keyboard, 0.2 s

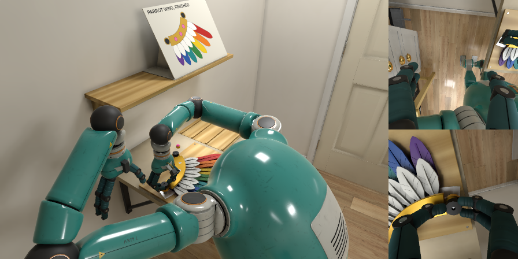R -124 727 756, -1 100 -1, -76 -2 -64, 19, tips 0 -19 129, 12 16 130, -12 18 130. L -203 539 530, 0 100 0, 58 0 82, 126, tips 0 75 145, 12 -74 147, -12 -74 147. Base. Camera 774, -1 53 85, 100 2 0

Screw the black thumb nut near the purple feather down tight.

R> w1 e24 l1 x15 thumb 0 1 0 index 0 -2 -1
